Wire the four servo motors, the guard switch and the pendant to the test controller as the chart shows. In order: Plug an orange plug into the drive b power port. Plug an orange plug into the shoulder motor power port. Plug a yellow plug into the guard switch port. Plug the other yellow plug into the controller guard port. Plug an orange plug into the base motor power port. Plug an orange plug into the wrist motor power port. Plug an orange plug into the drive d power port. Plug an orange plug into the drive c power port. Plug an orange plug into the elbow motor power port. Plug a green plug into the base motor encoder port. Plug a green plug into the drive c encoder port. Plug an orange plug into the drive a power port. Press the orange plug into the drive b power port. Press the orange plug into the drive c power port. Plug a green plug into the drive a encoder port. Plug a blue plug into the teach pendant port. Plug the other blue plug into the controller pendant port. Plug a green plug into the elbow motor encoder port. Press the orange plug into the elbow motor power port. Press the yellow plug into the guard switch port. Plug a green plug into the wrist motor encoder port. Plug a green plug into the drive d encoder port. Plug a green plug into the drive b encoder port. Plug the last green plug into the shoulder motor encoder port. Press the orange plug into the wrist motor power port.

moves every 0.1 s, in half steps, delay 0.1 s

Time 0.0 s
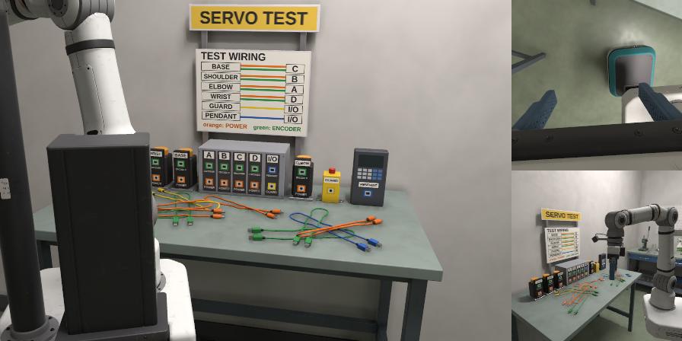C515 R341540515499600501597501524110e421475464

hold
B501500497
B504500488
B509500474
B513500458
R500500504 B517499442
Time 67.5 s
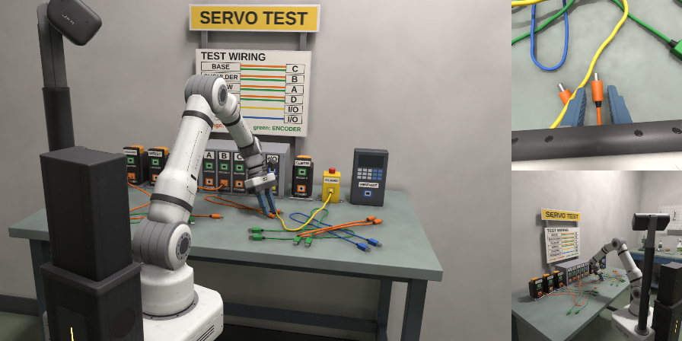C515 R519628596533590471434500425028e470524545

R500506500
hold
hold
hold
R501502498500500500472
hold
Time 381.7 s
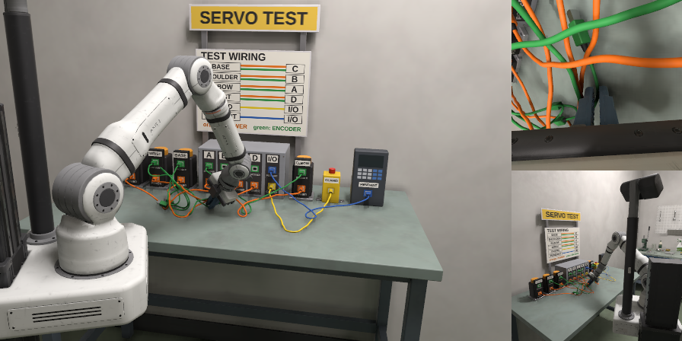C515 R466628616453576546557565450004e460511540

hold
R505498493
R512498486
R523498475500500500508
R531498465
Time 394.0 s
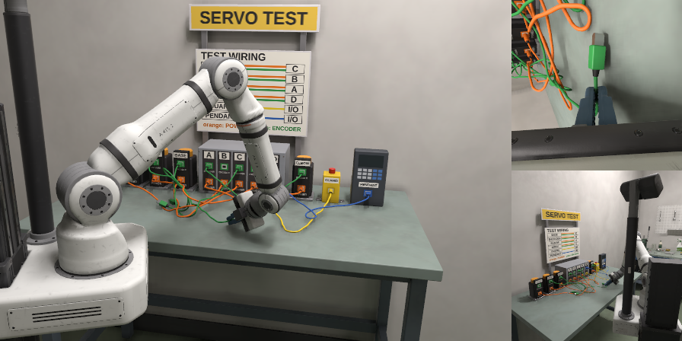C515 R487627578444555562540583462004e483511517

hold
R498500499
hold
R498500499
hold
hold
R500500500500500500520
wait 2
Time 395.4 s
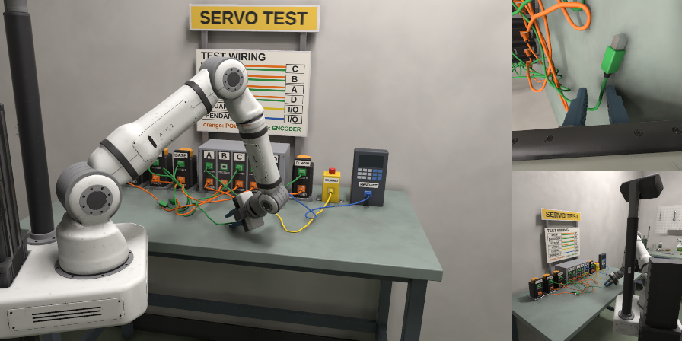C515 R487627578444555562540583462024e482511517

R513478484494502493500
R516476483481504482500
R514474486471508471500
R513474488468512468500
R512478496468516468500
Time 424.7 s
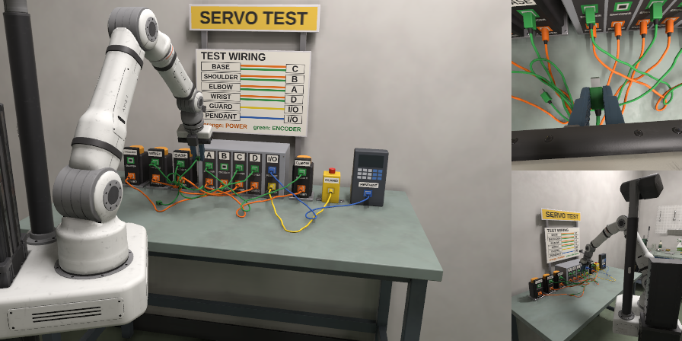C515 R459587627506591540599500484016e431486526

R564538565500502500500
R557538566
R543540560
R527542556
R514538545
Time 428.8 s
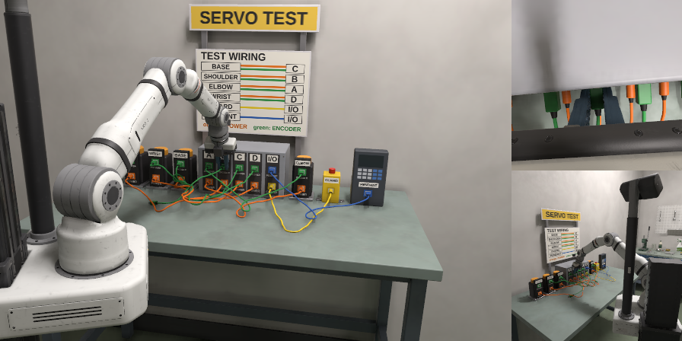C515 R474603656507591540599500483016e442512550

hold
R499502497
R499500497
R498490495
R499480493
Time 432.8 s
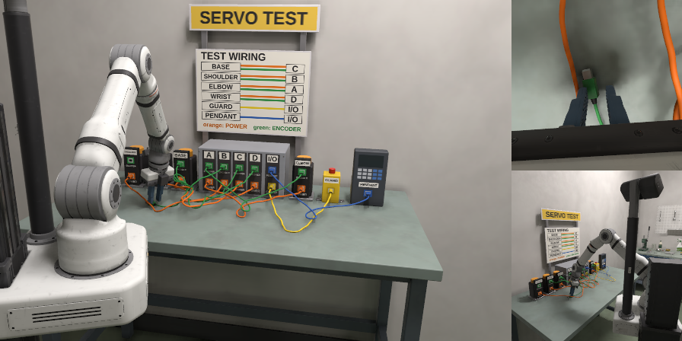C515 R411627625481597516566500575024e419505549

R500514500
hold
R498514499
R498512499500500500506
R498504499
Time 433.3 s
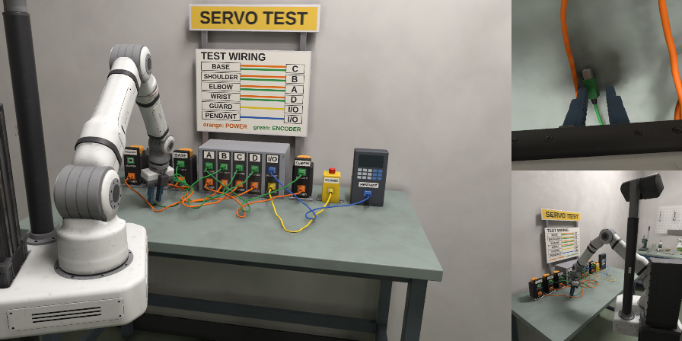C515 R411627625480597516566501575024e419505549

R500496500
R496490500504494501500
R492486499505488504500
R491490496505486504500
R493496497505486504500
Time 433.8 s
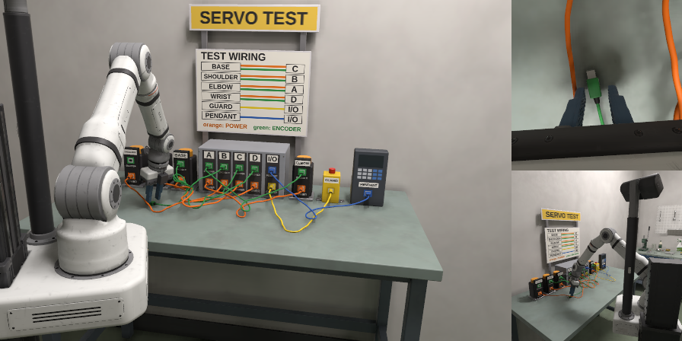C515 R410625624478596517562500579030e420504548

R494500498
hold
hold
hold
R499508502501494503500
R497516503502490505500
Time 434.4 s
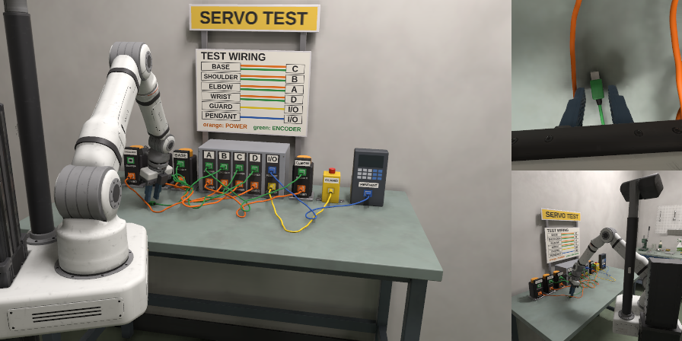C515 R408625624476595517557500582030e420504548

R497520503502492505500
R497516501503494503500
R500512500
R500508500
hold
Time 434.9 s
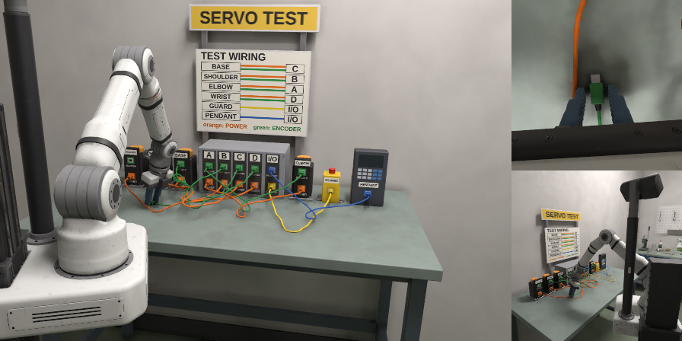C515 R408629624472594518553500585030e421506550

hold
hold
R500500500500500500470
hold
hold
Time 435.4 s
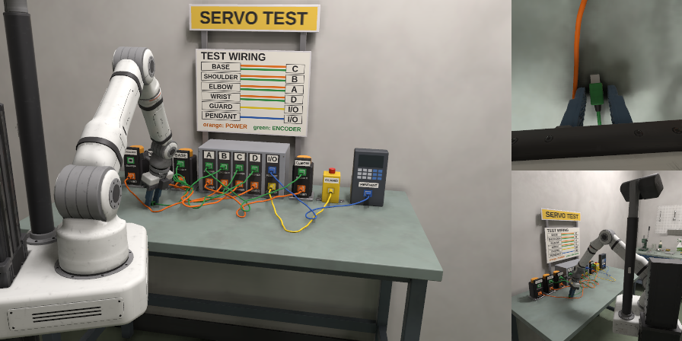C515 R408629624472594518553500585024e421506550

hold
hold
hold
R501494503
R501480507500504500500
R498462510501510503500
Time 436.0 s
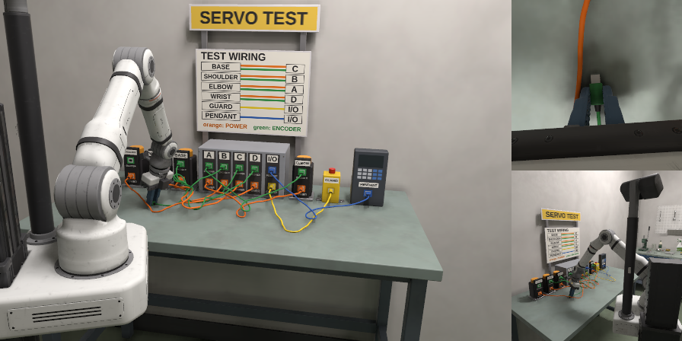C515 R408629624472594518553500585016e421506550

R490448513503520503500
R480442518504532506500
R468444521504542506500
R461448527506548507500
R454452533507548505500
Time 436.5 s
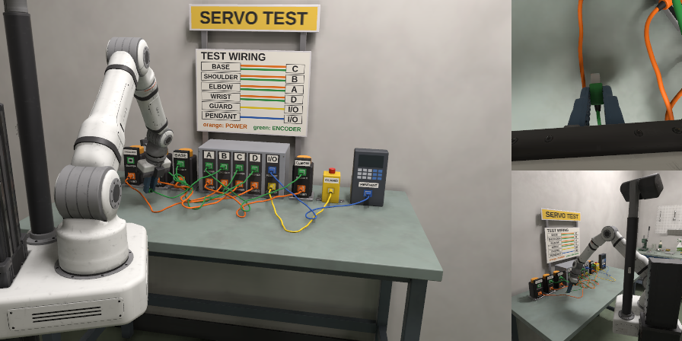C515 R404615629474593527573500569016e417498543

R454458533507542505500
R459464531506532502500
R467470523504520501500
R475476518504510501500
R484484513
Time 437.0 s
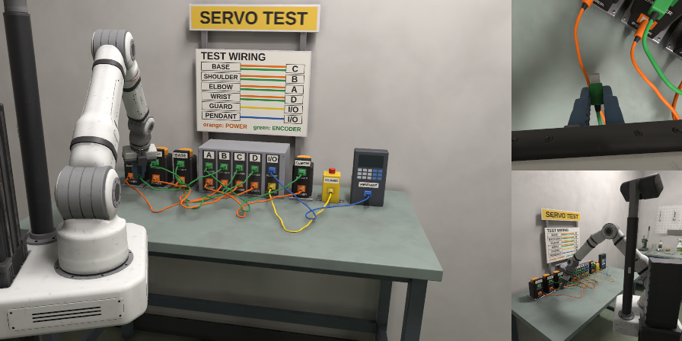C515 R395606637481590538589500545016e410496540

R493492506500502500500
hold
hold
R500500500
hold
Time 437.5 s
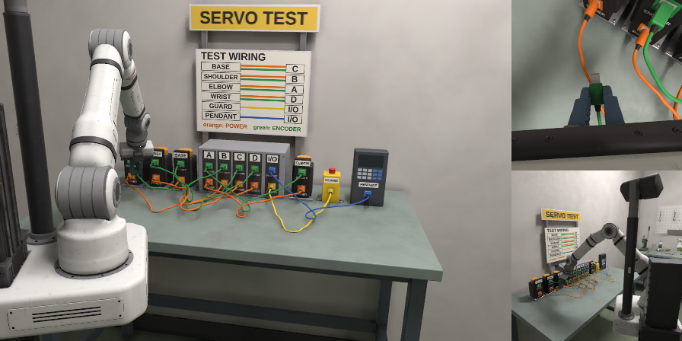C515 R393604638482590539590500544016e410496540

hold
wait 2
R488496508500504500500
R475490518500510500500
R463484528500524500500
R456480534500540500500
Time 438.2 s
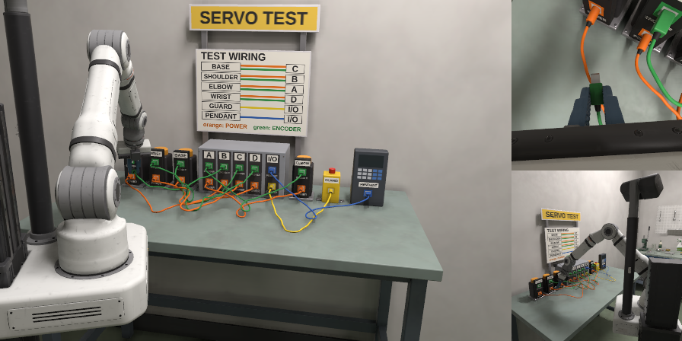C515 R389602642485590540593500536016e407497541

R452480539500552500500
R453482542500558500500
R456490549500556500500
R462500556500550500500
R474508559500534500500
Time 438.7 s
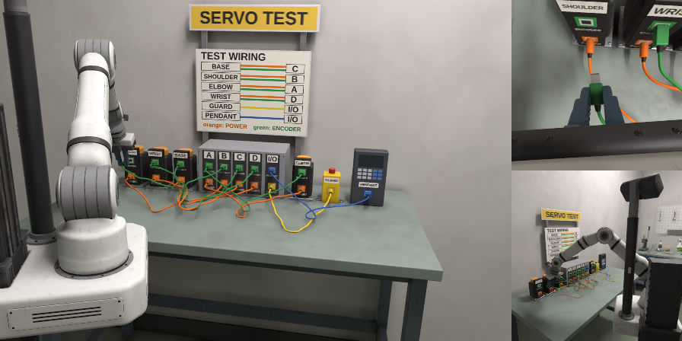C515 R379599653504591542600499491016e396505547

R487512553
R495510543501504503500
R502508533
R501504520
hold
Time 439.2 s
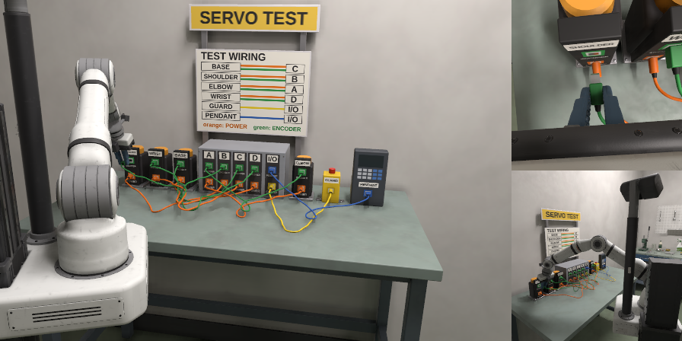C515 R378602663507591542599500484016e394514553

hold
hold
R503498510
R503498519
R505498519
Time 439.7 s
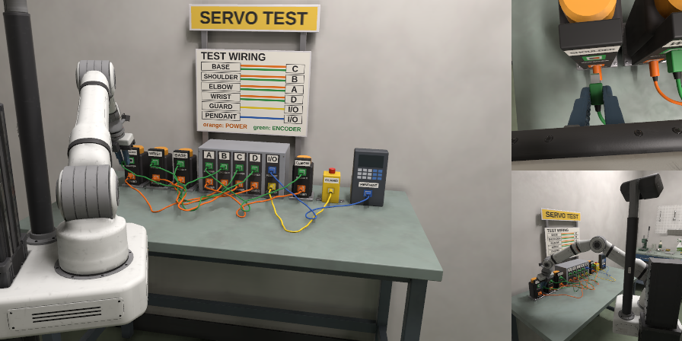C515 R378601665507591542599500484016e394517555

R504500517
R503498514
R501500513
R503500514
R503500519
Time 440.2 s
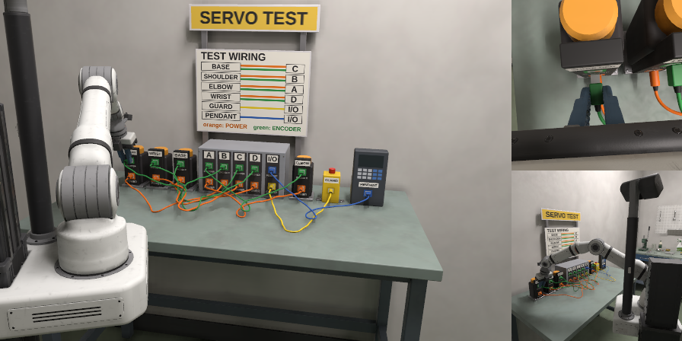C515 R379602669507591542599500484016e394520556

R505498526
R504496532
R504496523
hold
R500496504
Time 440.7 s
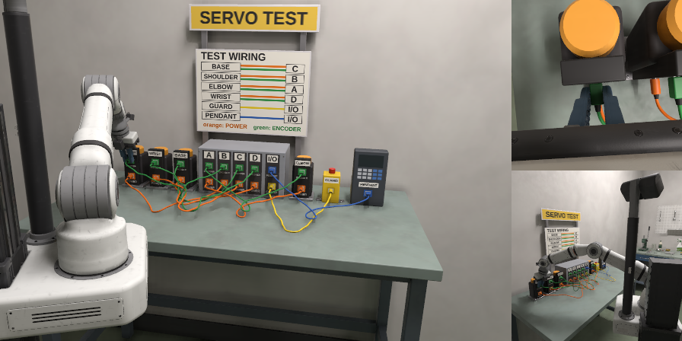C515 R379602672507591540599500484016e394526560

R500496496
hold
R500496494
hold
hold
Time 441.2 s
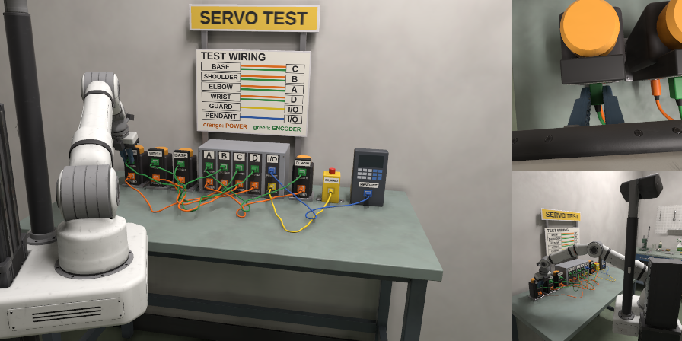C515 R379602672506590542599500484016e394523559

R500496500
R500496504
R501496507
R503496510
hold
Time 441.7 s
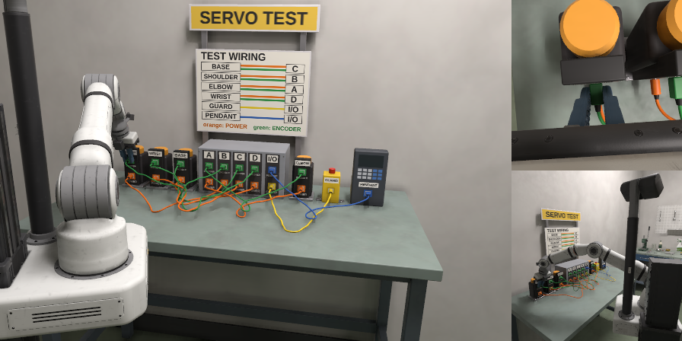C515 R379602672507591541599500484016e394525559

hold
R500496504
R498496499
R499496497
hold
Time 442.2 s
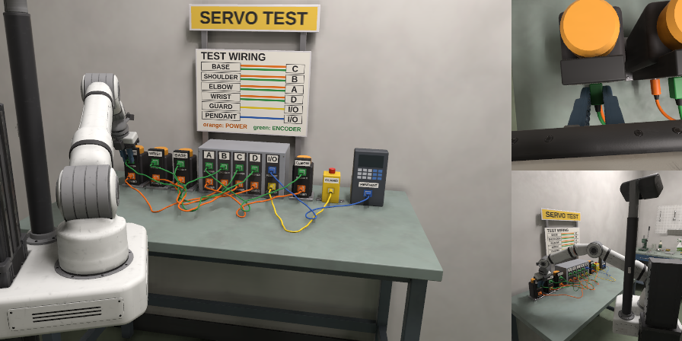C515 R379602672507591541599500484016e394524559

hold
R499496497500500500520
hold
hold
hold
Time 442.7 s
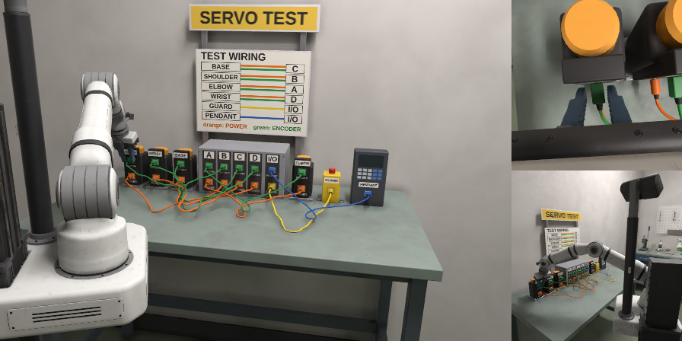C515 R379601672507591542599500484032e394524559

R501498498
R502478490
R507456477
R533444455
R565450440503500499500
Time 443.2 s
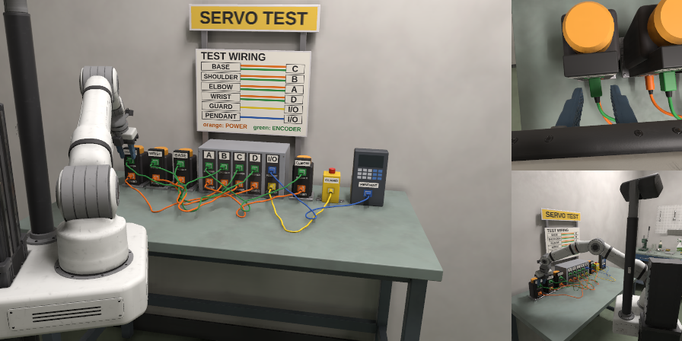C515 R380596669507590542599500484036e395519557

R596482439
R604520449
R584558480500500500500
R553574508
R525572523501500498500
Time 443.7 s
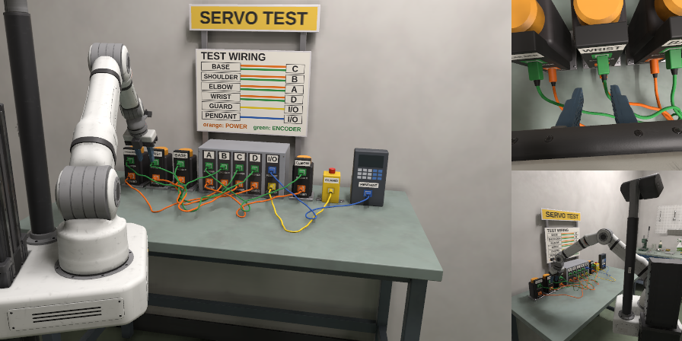C515 R402599658507590544599500484036e405504548

R513554522
R504528512
hold
hold
hold
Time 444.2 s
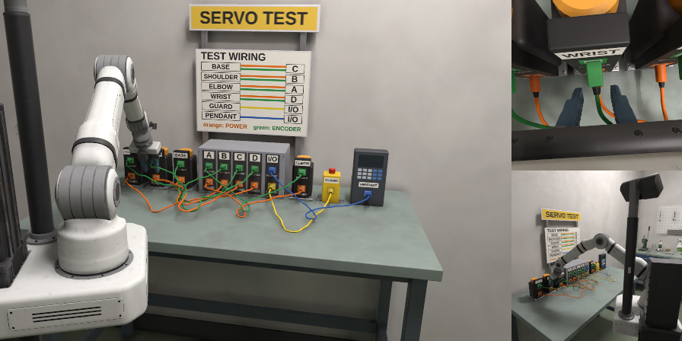C515 R404608662507589544599499484036e407512554

hold
R501514507
R505528515500498500500
R505538519
R504536517
R503530514
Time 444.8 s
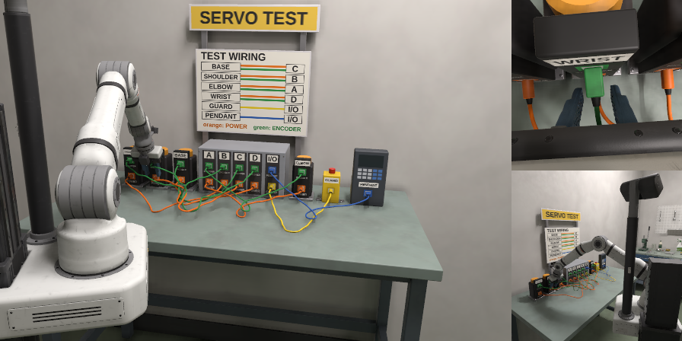C515 R405614665507590544599499485036e407516556

R502526512
R501516507
R501506503
hold
hold
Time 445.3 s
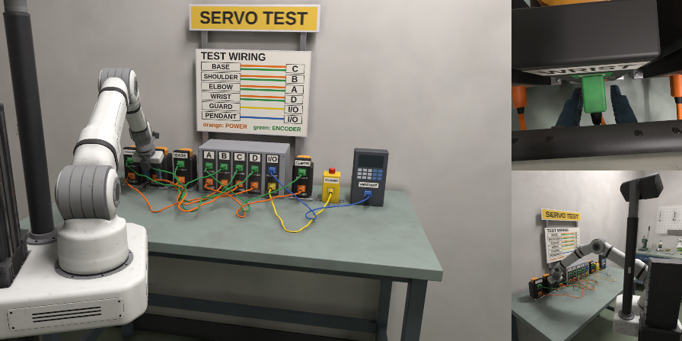C515 R405618667507589544599499485036e407521559

hold
hold
R500500500502500501464
hold
hold
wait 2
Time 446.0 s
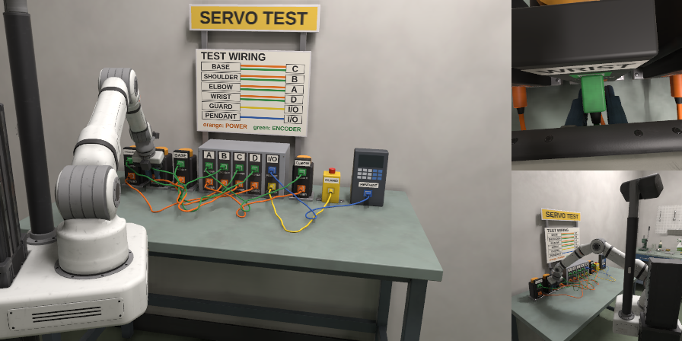C515 R405618667507589545599500485015e407520559

hold
hold
R500498500
R499498502497500501500
R500498504497502501500
R501498509
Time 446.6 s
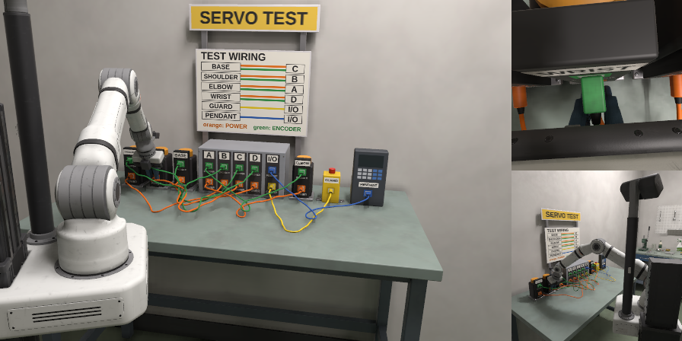C515 R405618667507590543599500485014e407521559

R502498516500502500500
R501498518
hold
R502500512
R500500504
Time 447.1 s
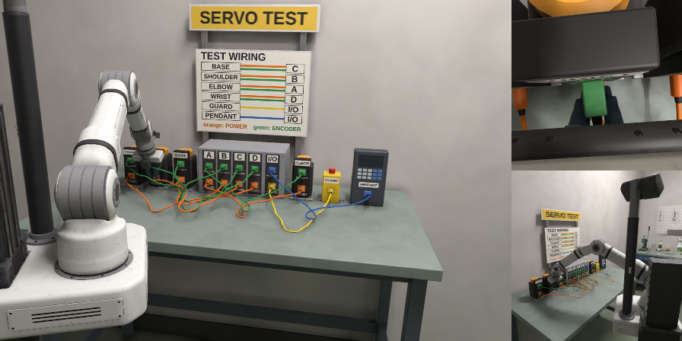C515 R405618667507591542599500484014e407522560

R498498499
hold
R499498497
hold
hold
R499498497500500500522
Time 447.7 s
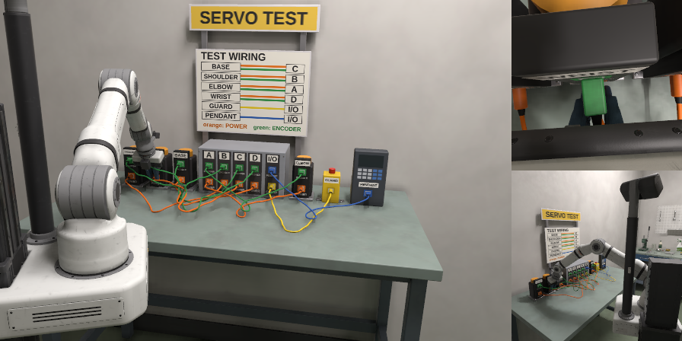C515 R405618667507590543599500484014e407521559

hold
hold
R500500500
hold
hold
R501496498
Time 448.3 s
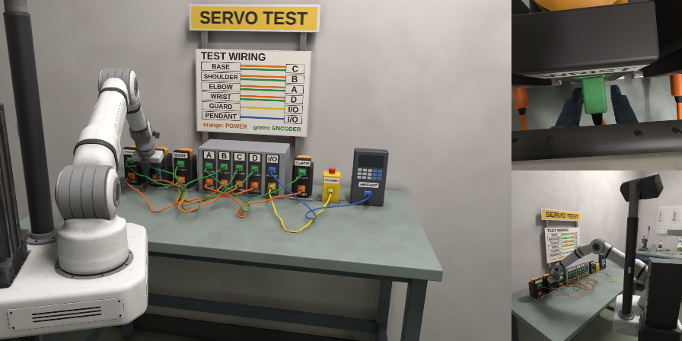C515 R405618667507590543599500484036e407521559

R500490496503500499500
R499478491
R498468484
R497462481
R496460479
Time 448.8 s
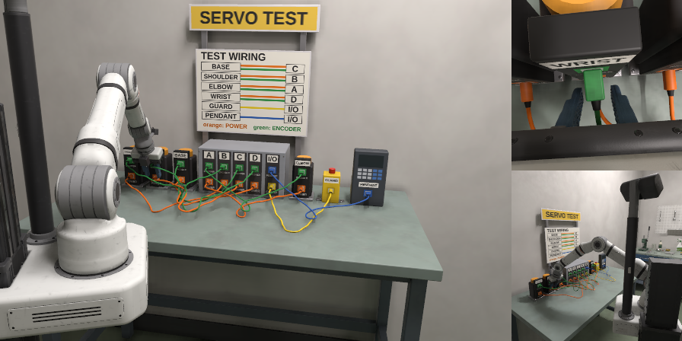C515 R405612664508589544599500484036e407515556

R496468483
hold
hold
hold
hold
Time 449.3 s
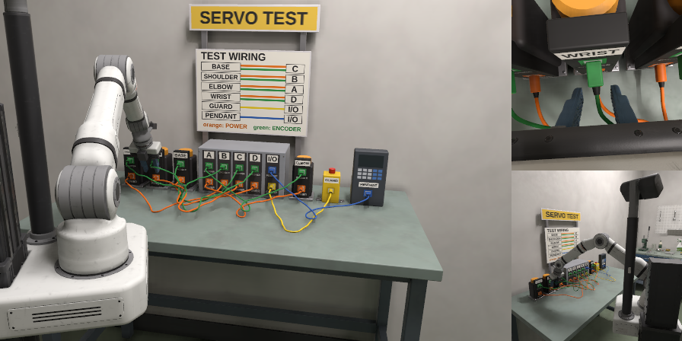C515 R404608662508589544599500484036e407512554

R500478489500500500504
R500454478
R508428464
R521416454502500501500
R544412449
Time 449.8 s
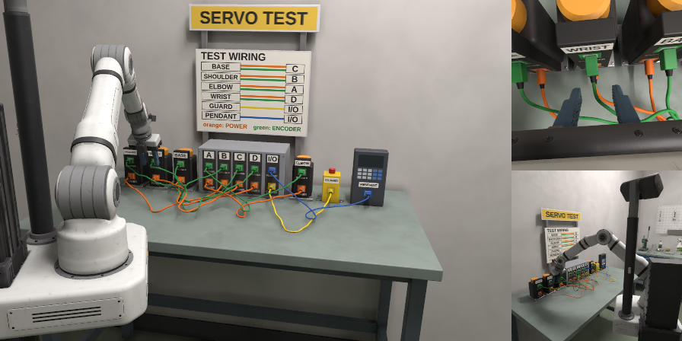C515 R405598657508589544599500484040e407505549

R565416446503500499500
R586428446504500500500
R598440449505500498500
R606452452505500498500
R610460456507500499500
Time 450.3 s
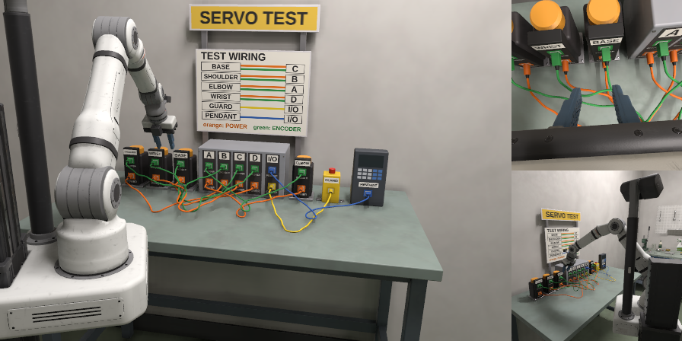C515 R428578642508587549599500484040e418487529

R615468456507500499500
R619472457507500499500
R618476459507500499500
R619480462507500499500
R619482462508500497500
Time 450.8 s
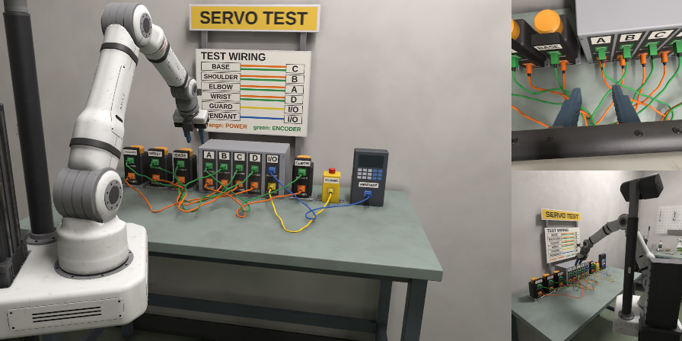C515 R458571632508583554599500485040e428481519

R619484462508500497500
R619488462507502499500
R619490462507502499500
R619494462505500498500
R614494464505500498500
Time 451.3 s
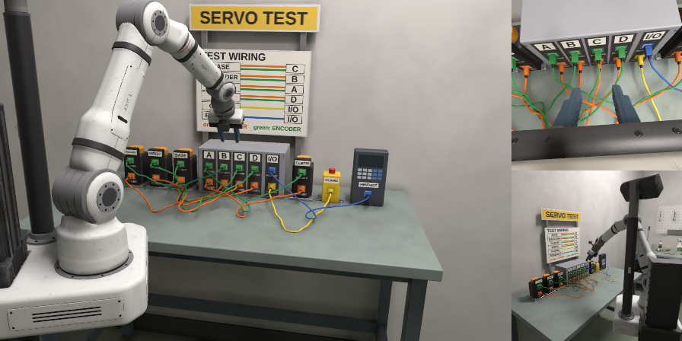C515 R489568622510580560599500484040e440481514

R601498469
R585500476503500499500
R566500481
R548500487
R526500493
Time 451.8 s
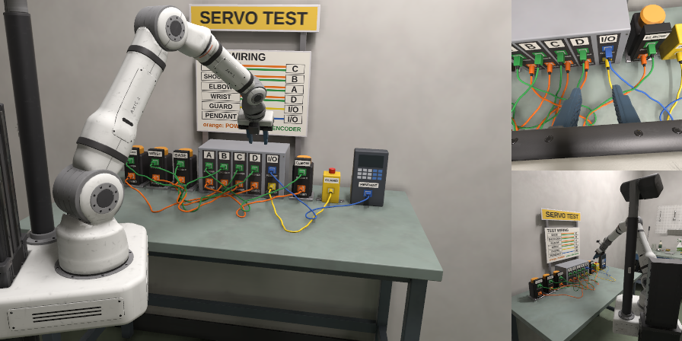C515 R509567616510578561599500484040e449484513

hold
hold
hold
hold
hold
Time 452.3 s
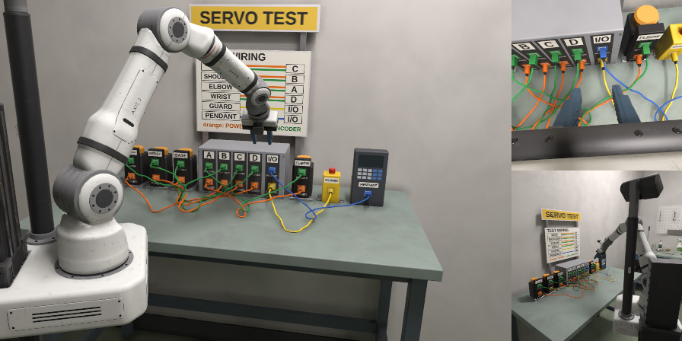C515 R510567616510578561599500484040e449484513

hold
hold
hold
hold
hold
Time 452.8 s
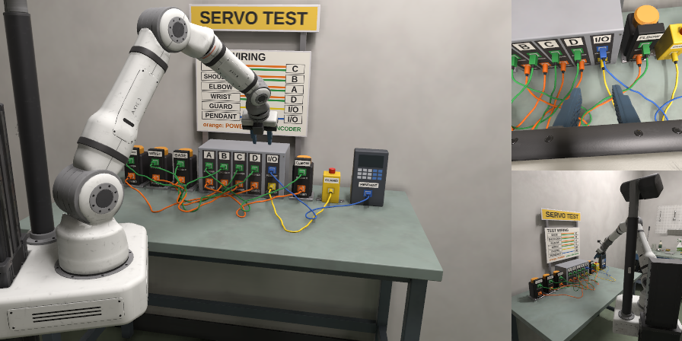C515 R510567616510578561599500484040e449484513

done
